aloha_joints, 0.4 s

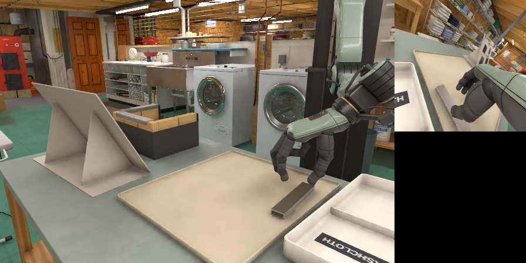R joints -11 17 85 -45 -95 79, 627 -43 82, 5 -12 -99, 27 -95 13, 43, tips 19 25 148, 31 87 150, 8 87 150, -13 48 80. Torso joints 785. Base. Camera 1277 37 370, -85 -45 -28, -46 89 -2
[-0.199, 0.289, 1.487, -0.779, -1.652, 1.386, 0.37, 0.019, 0.025, 0.148, 0.031, 0.087, 0.150, 0.008, 0.087, 0.150, -0.013, 0.048, 0.080, 0.785, 0.000, 0.000, 0.000]

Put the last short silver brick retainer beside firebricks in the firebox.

[-0.145, 0.433, 1.264, -0.651, -1.879, 1.760, 0.37, 0.020, 0.025, 0.148, 0.030, 0.087, 0.150, 0.008, 0.088, 0.150, -0.013, 0.048, 0.079, 0.785, 0.000, 0.000, 0.000]
